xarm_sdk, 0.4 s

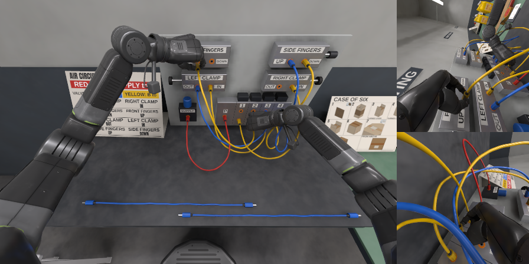R 587 -246 84, 67 -10 -74, -4 98 -17, 3, tips 14 34 124, 16 58 126, 7 45 63, -10 43 56, -22 42 51. L 588 2 365, 67 -25 -70, 0 94 -34, 3, tips 15 -34 124, 16 -58 126, 6 -45 63, -10 -43 56, -22 -42 51. Base. Head 0 48. Camera 72 -1 619, 67 0 -75, 0 -100 0
right.set_servo_cartesian([587.3, -245.9, 84.2, -167.1, 40.9, -169.1])
right.set_gripper_position(25)
right.move_thumb(14.4, 33.8, 124.4)
right.move_index(15.7, 58.3, 125.5)
right.move_middle(6.8, 44.8, 62.5)
right.move_ring(-10.0, 43.2, 55.8)
right.move_little(-21.8, 41.9, 50.8)
left.set_servo_cartesian([587.7, 2.4, 364.6, -154.0, 39.0, -162.8])
left.set_gripper_position(24)
left.move_thumb(14.7, -34.0, 124.3)
left.move_index(16.5, -58.4, 126.2)
left.move_middle(6.2, -45.1, 62.7)
left.move_ring(-10.5, -43.2, 55.7)
left.move_little(-21.9, -41.6, 50.9)
base.move(0.0, 0.0, 0.0)
head.move(0.0, 48.0)

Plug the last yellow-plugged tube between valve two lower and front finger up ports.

right.set_servo_cartesian([588.5, -245.8, 84.6, -166.9, 41.6, -168.8])
right.set_gripper_position(0)
right.move_thumb(13.4, 46.8, 120.4)
right.move_index(17.4, 45.3, 121.5)
right.move_middle(6.8, 44.9, 62.5)
right.move_ring(-10.1, 43.4, 55.6)
right.move_little(-21.5, 41.9, 50.7)
left.set_servo_cartesian([589.8, 2.9, 365.8, -154.2, 38.5, -163.2])
left.set_gripper_position(0)
left.move_thumb(16.4, -47.2, 120.3)
left.move_index(18.1, -45.2, 121.8)
left.move_middle(6.1, -45.2, 62.7)
left.move_ring(-10.7, -43.6, 55.4)
left.move_little(-21.5, -41.6, 50.9)
base.move(0.0, 0.1, 0.0)
